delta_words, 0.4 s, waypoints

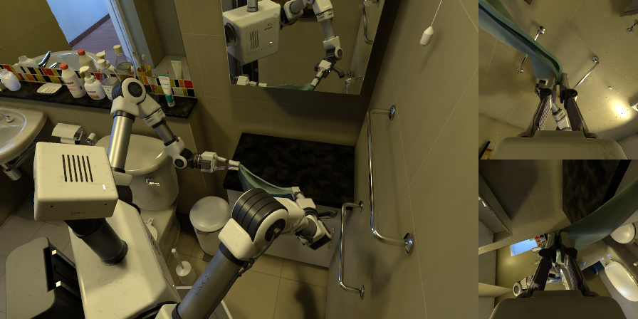R 135 858 617, -13 32 94, -9 94 -33, 5. L -79 846 747, 98 3 -21, 14 -85 51, 4. Camera 1866, -6 73 68, 100 8 0

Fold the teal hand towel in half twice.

R right 0 tipaway 0 close 1 L right 0 tipaway 0 close 3
